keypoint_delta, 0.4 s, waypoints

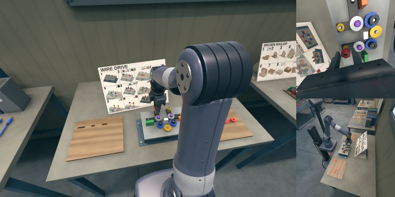R 49 544 456, 0 100 0, 26 0 -97, 36. Base. Head -10 46. Camera 677, 0 72 70, 100 0 0

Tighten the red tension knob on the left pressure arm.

R501500500462499467536499531 B500500500
